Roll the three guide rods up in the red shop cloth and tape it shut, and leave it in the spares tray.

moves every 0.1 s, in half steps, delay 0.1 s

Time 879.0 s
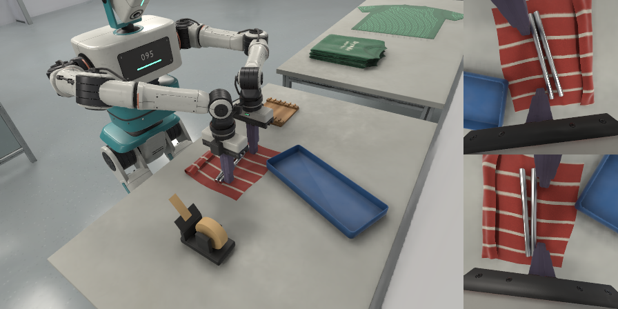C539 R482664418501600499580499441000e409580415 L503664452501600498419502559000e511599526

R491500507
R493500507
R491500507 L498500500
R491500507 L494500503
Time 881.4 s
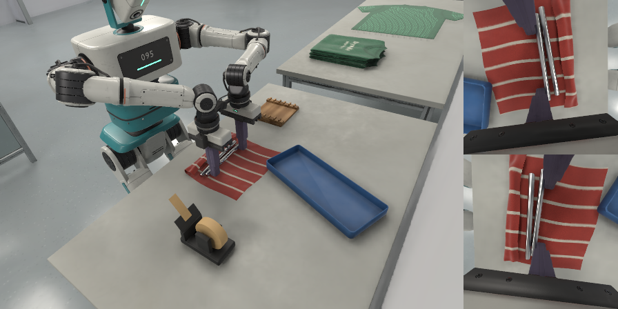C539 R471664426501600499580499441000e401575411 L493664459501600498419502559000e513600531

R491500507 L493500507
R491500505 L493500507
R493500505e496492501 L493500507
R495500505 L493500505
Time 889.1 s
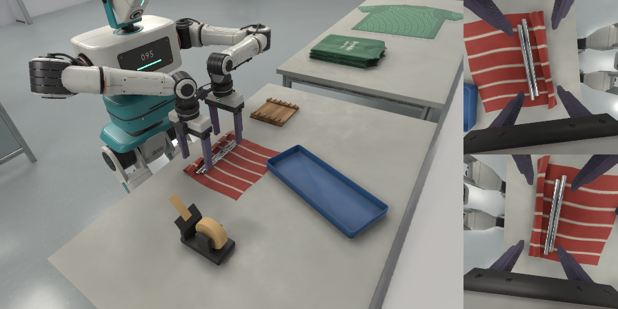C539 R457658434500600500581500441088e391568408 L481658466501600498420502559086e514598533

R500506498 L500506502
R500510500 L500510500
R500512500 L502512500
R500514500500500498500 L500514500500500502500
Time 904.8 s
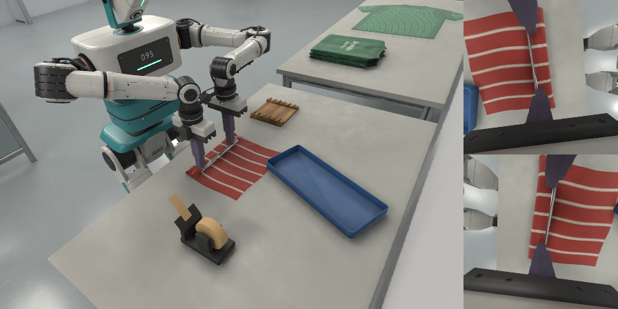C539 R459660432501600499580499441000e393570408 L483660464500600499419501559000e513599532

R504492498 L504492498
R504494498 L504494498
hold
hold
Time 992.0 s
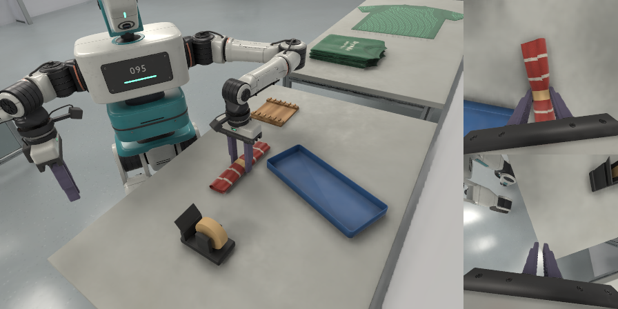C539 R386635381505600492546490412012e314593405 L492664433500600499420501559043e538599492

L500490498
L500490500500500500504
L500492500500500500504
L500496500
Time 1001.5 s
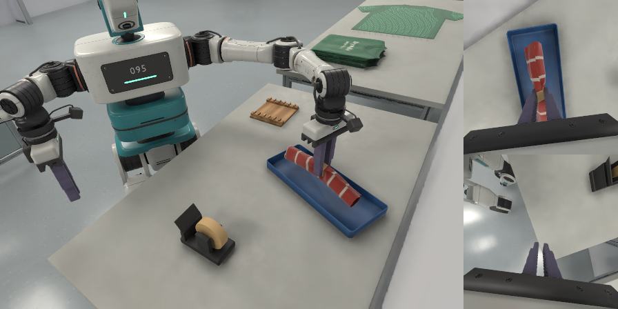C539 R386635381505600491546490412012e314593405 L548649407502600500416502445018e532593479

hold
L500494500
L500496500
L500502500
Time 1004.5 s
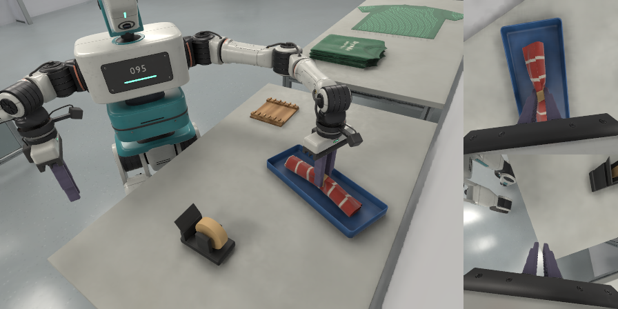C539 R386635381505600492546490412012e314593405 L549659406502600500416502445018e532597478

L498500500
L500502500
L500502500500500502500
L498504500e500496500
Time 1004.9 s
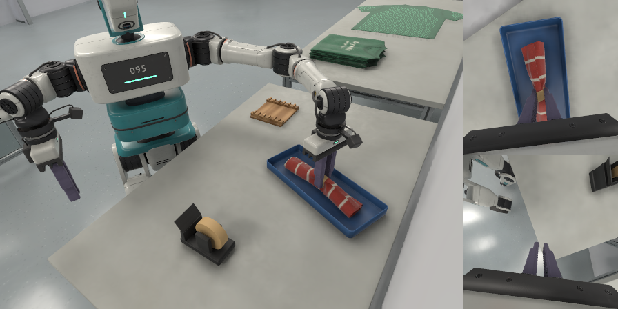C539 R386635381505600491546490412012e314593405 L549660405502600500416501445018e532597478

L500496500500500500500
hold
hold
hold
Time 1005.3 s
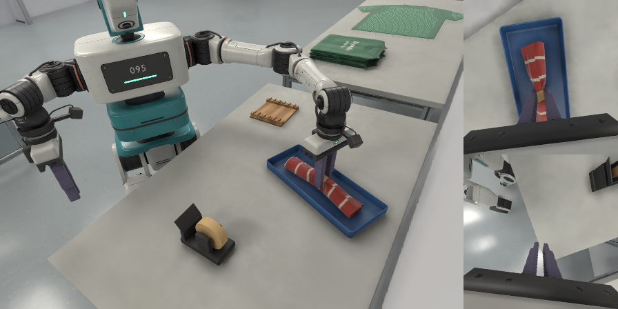C539 R386635381505600492546490412012e314593405 L549660405502600499416501445018e532596479

hold
hold
L498498500
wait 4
L500496500
hold
hold
hold
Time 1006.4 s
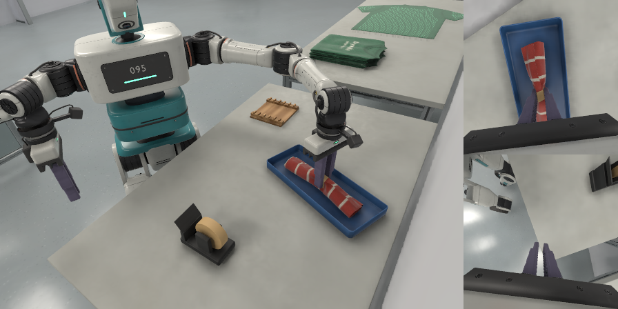C539 R386635381505600491546490412012e314593405 L549660405502600499416501445018e532596479

hold
hold
hold
hold
L500500500500500500514
L500500500500500500503
L500498500500500500508
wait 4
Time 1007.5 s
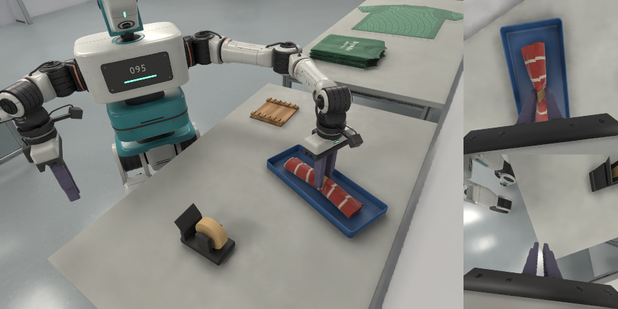C539 R386635381505600491546490412012e314593405 L549659405502600499416501445021e532596479

hold
L500502502500500500508
hold
L500500500500500500510
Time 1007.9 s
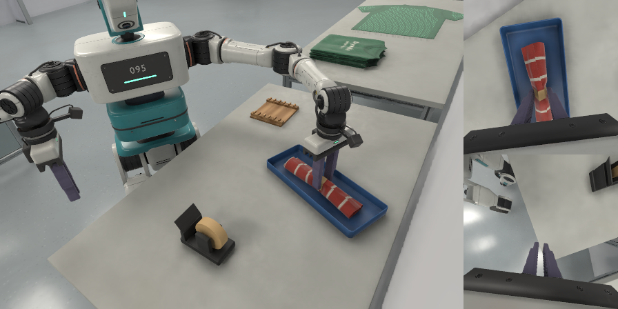C539 R386635381505600491546490412012e314593405 L549659405502600499416501445034e532596479

hold
L500500500500500500511
hold
L500500500500500500507
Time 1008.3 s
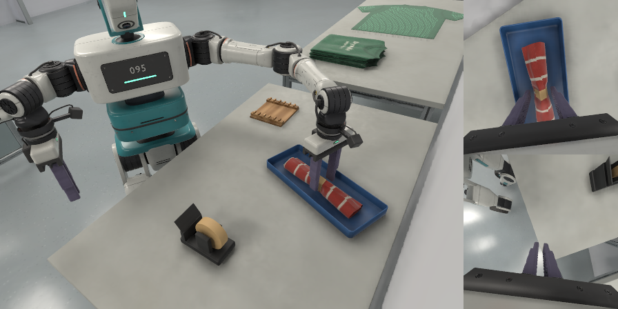C539 R386635381505600491546490412012e314593405 L549659405502600499416501445055e532596479

hold
hold
L500496500
L500492502
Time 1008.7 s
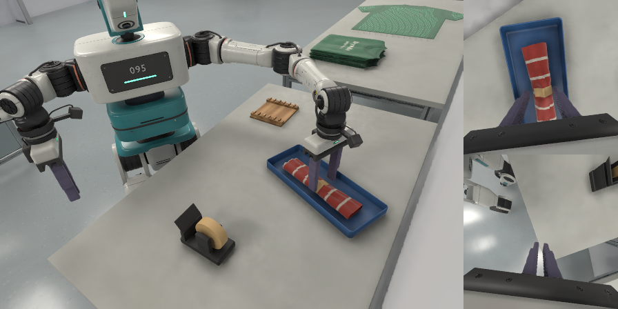C539 R386635381505600491546490412012e314593405 L549659405502600499416501445062e532596479

L500486502
L500480502
L500472500
L500466500
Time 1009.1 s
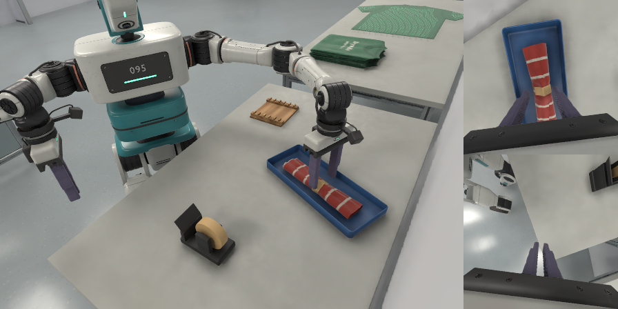C539 R386635381505600491546490412012e314593405 L549657406502600499416501445062e532595479

L500468500
L500474500
L500486500
hold
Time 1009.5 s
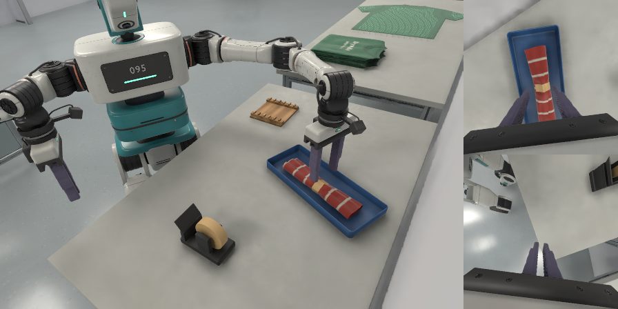C539 R386635381505600491546490412012e314593405 L549650406502600499416501445062e532592478

hold
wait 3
L500502498
hold
hold
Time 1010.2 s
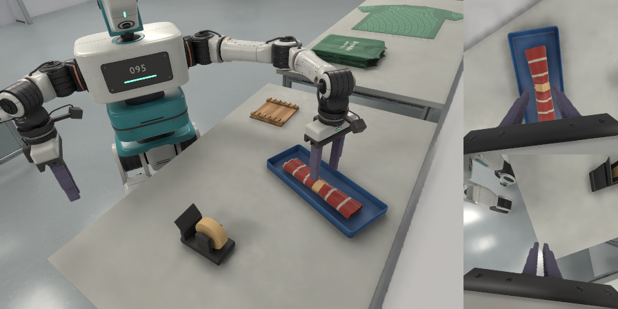C539 R386635381505600491546490412012e314593405 L549650405502600499416501445062e532592478

hold
R500500500500500500510 L500494502
R500500500500500500521 L499488504
L497482506
R500500500500500500531 L495478509500500500506
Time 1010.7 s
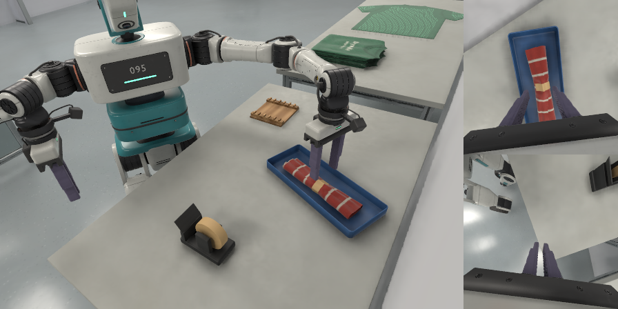C539 R386635381505600491546490412012e314593405 L549648406502600499416501445062e532592479

L492472513
R500500500500500500525 L488466520500502500508
L484466528500504500500
R500500500500500500510 L476470535502506502517
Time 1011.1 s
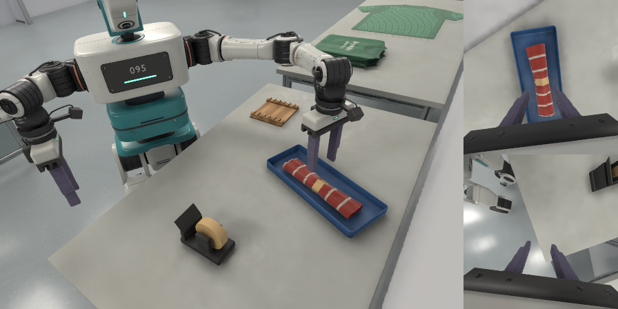C539 R386635381505600492546490412055e314593405 L547643409502600499416501446062e534590482

L473470544502508502500
R500500500500500500511 L472472552500510500510
L469474558500512500500
R500500500500500500510 L467476559502512502510
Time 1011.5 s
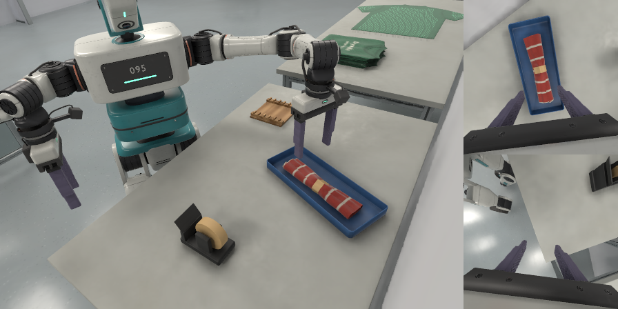C539 R386635381505600492546490412076e314593405 L541635420502600499412502452089e538588494

R500500500 L467476559502512502500
R500500500500500500511 L467478559502512502510
L468478561500512502500
R500500500500500500510 L467478559500512502509
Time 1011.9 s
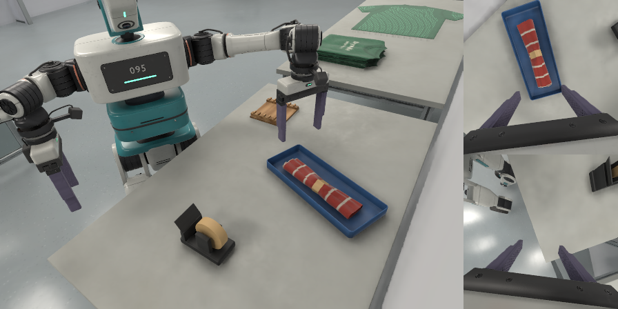C539 R386635381505600492546490412097e314593405 L534631431502600499409502459109e540588502

L467478559502512502500
R500500500500500500511 L467476559502512502507
L471480554502510502500
R500500500498500500510 L475486544502508502503
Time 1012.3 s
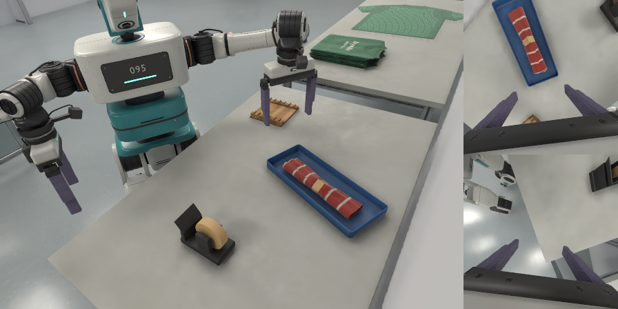C539 R386635381505600492546490412118e314593405 L527626444502600499405502467125e541588512

L482490531502506502500
R500500500500500500500 L486492520
L491496511500502502500
hold
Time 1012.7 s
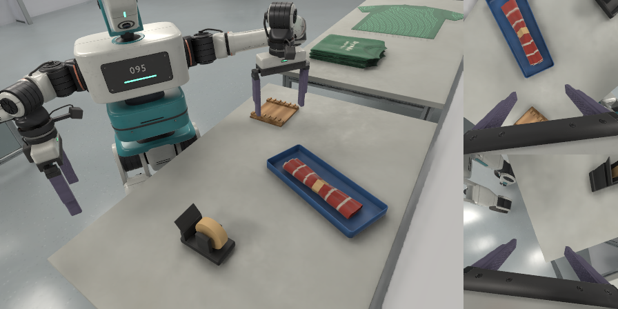C539 R386635382505599491546490412128e314593405 L523623451502600499404501472128e542589516

L500500500
hold
hold
hold
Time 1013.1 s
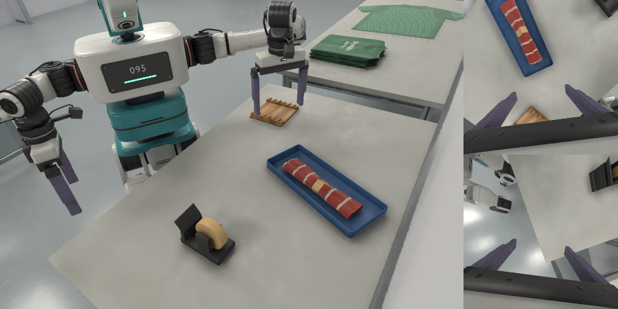C539 R386635382505600491546490412128e314593405 L523623452501600499404501472128e542589517

hold
hold
hold
hold
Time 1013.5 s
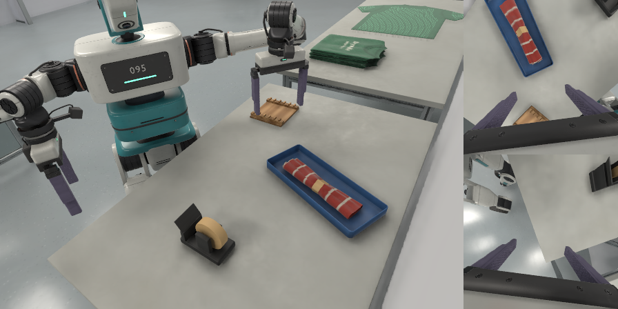C539 R386635382505599491546490412128e314593405 L523623452501600499404501472128e542589517

hold
hold
hold
hold
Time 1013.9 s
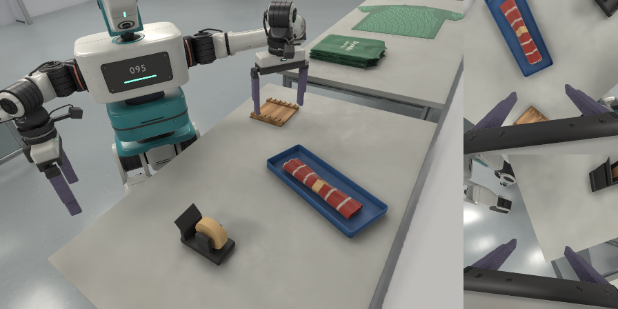C539 R386635382505599491546490412128e314593405 L523623452501600499404501472128e542589517

done
